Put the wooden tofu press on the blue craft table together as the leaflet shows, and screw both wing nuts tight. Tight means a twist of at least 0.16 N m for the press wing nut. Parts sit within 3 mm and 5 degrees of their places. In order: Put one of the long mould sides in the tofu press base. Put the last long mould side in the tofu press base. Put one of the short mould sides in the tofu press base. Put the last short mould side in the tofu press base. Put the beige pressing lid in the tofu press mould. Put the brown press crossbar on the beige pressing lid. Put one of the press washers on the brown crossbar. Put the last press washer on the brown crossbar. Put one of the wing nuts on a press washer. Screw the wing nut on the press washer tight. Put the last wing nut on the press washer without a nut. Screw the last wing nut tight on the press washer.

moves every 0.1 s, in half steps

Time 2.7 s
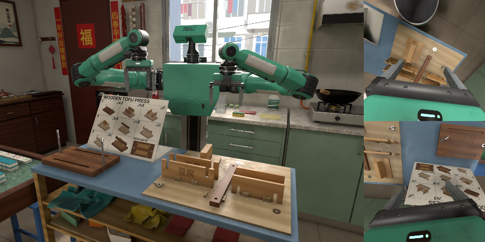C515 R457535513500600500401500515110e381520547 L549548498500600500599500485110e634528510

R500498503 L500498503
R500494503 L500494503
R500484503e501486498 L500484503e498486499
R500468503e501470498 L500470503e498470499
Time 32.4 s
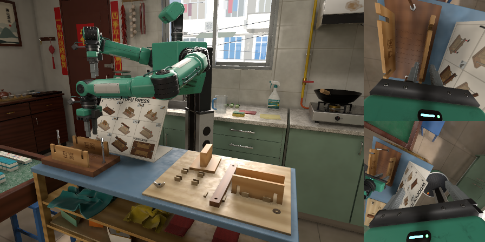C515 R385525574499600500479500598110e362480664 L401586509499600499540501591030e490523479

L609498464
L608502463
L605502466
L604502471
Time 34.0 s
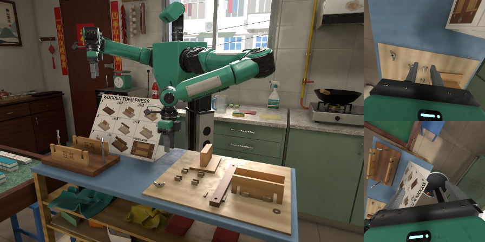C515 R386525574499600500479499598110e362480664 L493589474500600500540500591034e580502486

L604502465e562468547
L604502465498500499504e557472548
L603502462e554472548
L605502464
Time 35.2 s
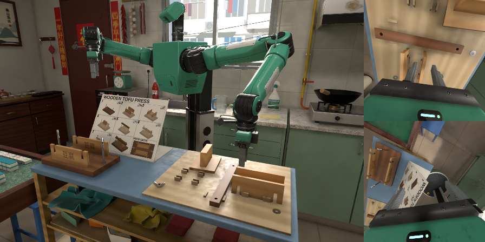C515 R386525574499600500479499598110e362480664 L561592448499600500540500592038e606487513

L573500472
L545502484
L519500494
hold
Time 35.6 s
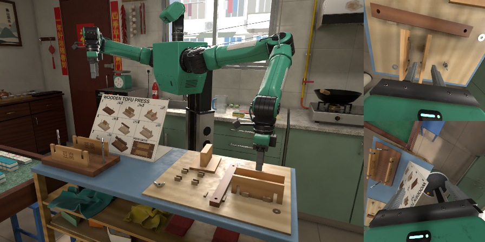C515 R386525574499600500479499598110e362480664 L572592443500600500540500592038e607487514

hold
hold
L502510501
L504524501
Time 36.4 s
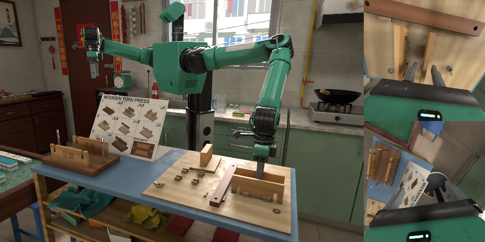C515 R386525574499600501479499598110e362480664 L572602442500600500540500592038e604490509

L501510506
hold
hold
L499498502500502500462
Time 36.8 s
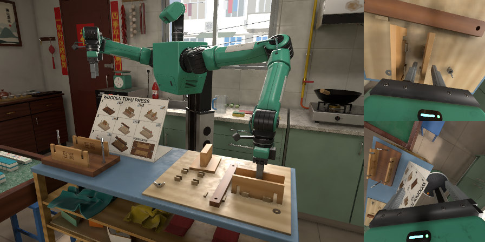C515 R386525574499600500479499598110e362480664 L572604443500600500540500592038e603490509

hold
hold
hold
L502494504
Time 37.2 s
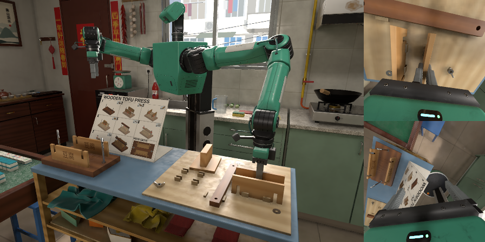C515 R386525574499600500479499598110e362480664 L572604442500600500541500591010e603490508

L502480504
L499462504500498500500e511494516
L491436508500492500500e515486524
L479418512500486500500e515480526
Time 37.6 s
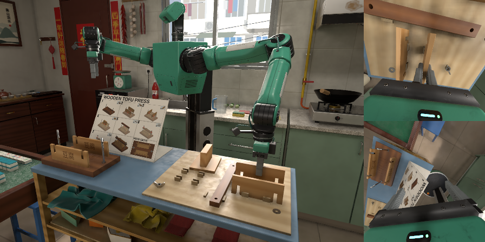C515 R386525574499600501479499598110e362480664 L571597443500600500538500592010e606488512

L458426516500482500500e508484516
L434446518500478500500
L413466522500476500500
L401476526500478500500
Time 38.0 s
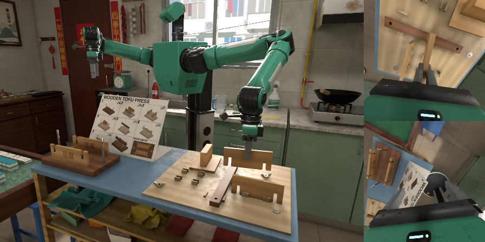C515 R386525574499600500479499598110e362480664 L558585447500600500523500597010e606485514

L399476532500478500500
L400474537500478500500e482514471
L400474537499478502500e482518471
L396478535499478502500e473520462
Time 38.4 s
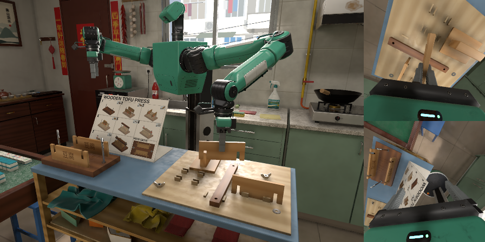C515 R386525574499600500479499598110e362480664 L536580454500600499507501600010e602486508

L396482532502478501500e463524452
L396482529502478501500e458530449
L399480532500478500500e456532449
L402478534500480500500e453534450
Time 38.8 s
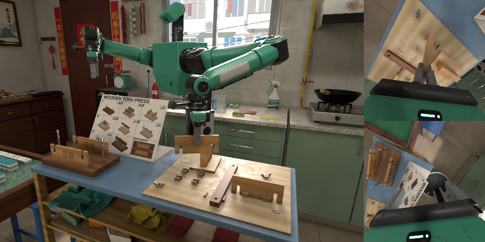C515 R386525574499600501479499598110e363480663 L514576460501600500490500600010e594492498

L403474532499480502500e450538450
L400472530499478502500
L399472532500478500500
L398474533500478500500
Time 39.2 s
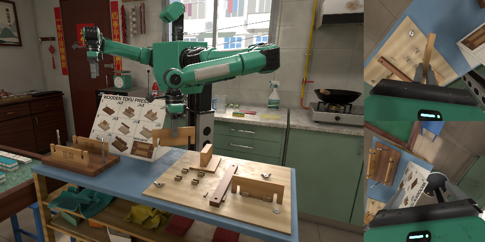C515 R386525574499600500479499598110e362480664 L492571467500600500475500597010e582500488

L398474533500478500500
L399474534500478500500
L400474537500478500500
L397476538499478502500
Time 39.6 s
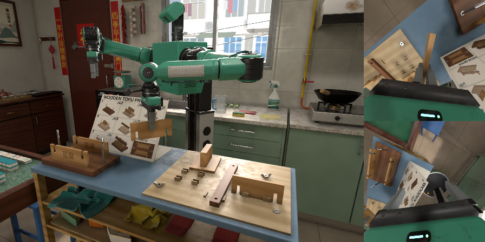C515 R386525574499600501479499598110e362480664 L470566474501600500459500591010e563508478

L397480538499478502500
L398482536500480500500
L401480536500480500500
L400476537499478502500
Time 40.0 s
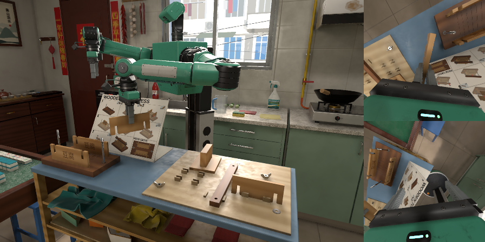C515 R386525574499600501479499598110e362480664 L448562482501600500445500583010e540514472

L397474538499478502500e384508491
L397476538500478500500
L399474534500478500500
L400474533499478502500
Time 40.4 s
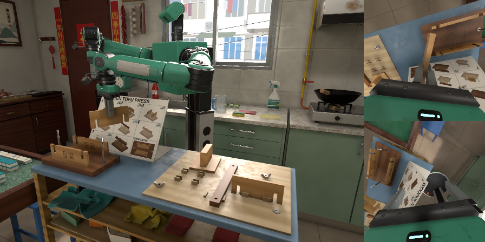C515 R386525574499600500479499598110e362480664 L426557489501600500432500573010e516516472

L402474531499480502500
L400476530499480502500
L398478529499478502500
L397480528499476502500
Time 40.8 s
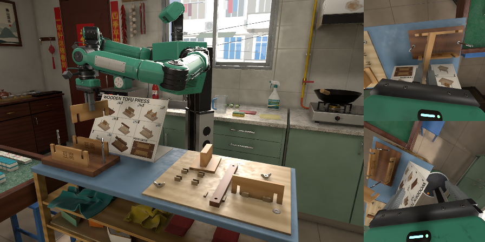C515 R386525574499600500479499598110e363479663 L404552495500600500421500561010e493515476

L402484527500474500500
L408486529499470502500
L417500528499474502500
L424518528499482502500
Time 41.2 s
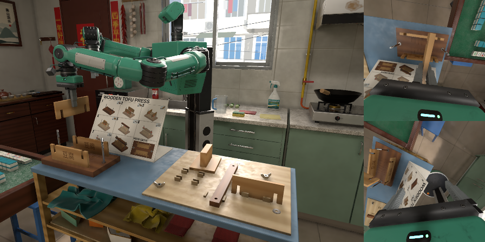C515 R386525574499600500479499598110e362479664 L383551502501600500410501544010e473513486

L435552524
L446578522499498502500
L462590514
L480586507
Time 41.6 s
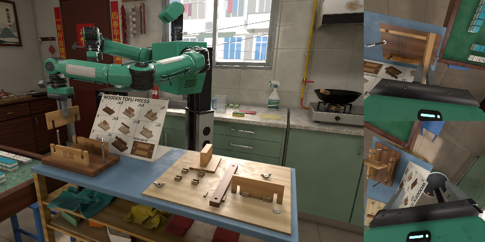C515 R385525574499600500479499598110e363479664 L371565506501600500408501540010e463518494

L494566501
L503542500
L504520501
hold
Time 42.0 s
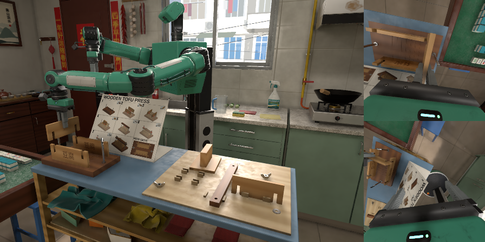C515 R386525574499600500479499598110e363479664 L370576506500600500408500540010e462523495

hold
hold
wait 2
L506496499
hold
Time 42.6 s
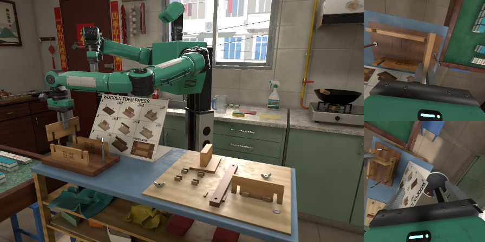C515 R386525574499600500479499598110e363479664 L370576506500600500408500540010e463523495

hold
hold
L503510500
L504526498
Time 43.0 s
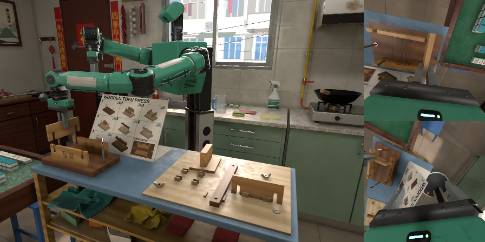C515 R386525574499600500479499598110e362479664 L370577506500600500408500540010e463524495

L504538498
L506542499
L504542501
L502536501
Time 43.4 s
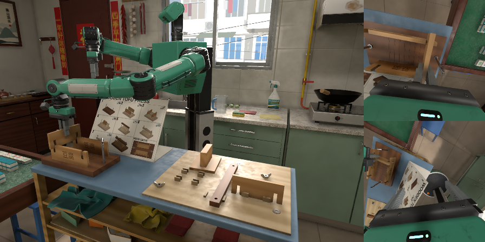C515 R386525574499600500479499598110e362479664 L371586505500600500408500540010e463528496

L503528502
L503518502
L503508500
L500504497
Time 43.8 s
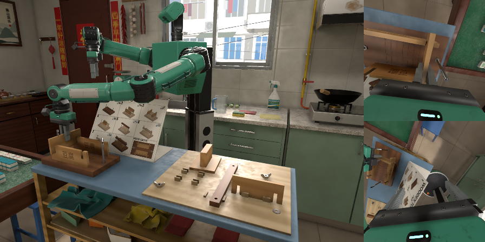C515 R386525574499600500479499598110e362479664 L371591505500600500408500540010e464530497

L498506499
L500510503
L502518504
L500526503
